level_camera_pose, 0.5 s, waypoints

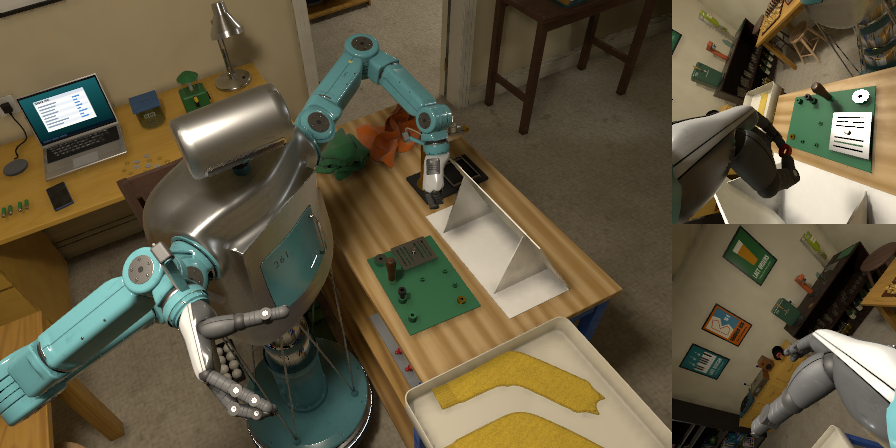R -145 581 318, 99 0 -16, -15 29 -94, 96, tips 15 -12 123, 21 106 124, 4 106 125. L 159 1012 985, 24 97 4, 25 -10 96, 5, tips 18 -32 106, 18 -60 108, 6 -45 63. Base. Camera 1223, -8 73 68, 99 11 0
R464645329599500484485529406096t500500500i500500500m500500500 L540753496524597504525490596005t500500500i500500500m500500500 B500500500

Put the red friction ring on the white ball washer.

L552727537520598503484500599000t500497498i500505498
